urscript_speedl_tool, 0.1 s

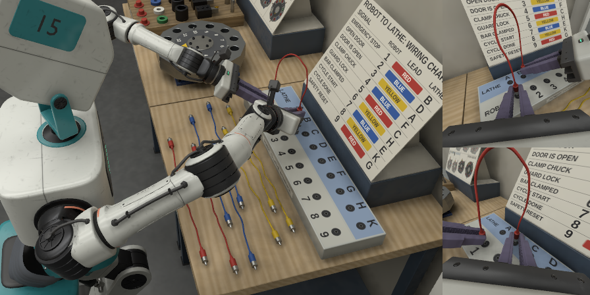R 218 890 1064, 52 50 69, 80 0 -60, 14. L 137 890 1113, 86 50 -9, -11 0 -99, 14. Base. Camera 973, 0 69 72, 100 0 0

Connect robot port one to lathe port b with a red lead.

speedl(in_tool([-0.026, -0.001, 0.017, 0.01, 0.03, 0.02]), a=5) # right
rq_move(254) # right
speedl(in_tool([-0.022, 0.004, 0.018, -0.02, 0.05, -0.03]), a=5) # left
rq_move(255) # left
set_base([0.000, 0.000, 0.00])
